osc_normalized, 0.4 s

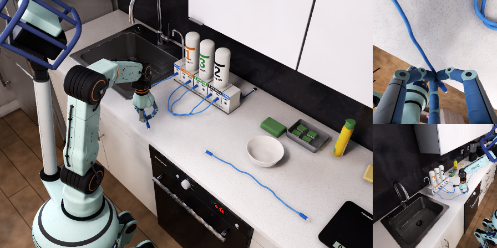R 320 155 962, -2 -6 -100, 26 -96 6, 1, tips 0 -7 133, 9 6 134, -7 2 132. Base. Camera -201 -886 2080, 41 58 -71, 81 -58 0

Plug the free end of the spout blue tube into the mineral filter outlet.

[0.117, -0.074, 0.077, -0.020, 0.012, 0.395, 1.00, 0.000, 0.000, 0.000, 0.000, 0.000, 0.000, 0.000, 0.000, 0.000, 0.000, 0.000, 0.000]
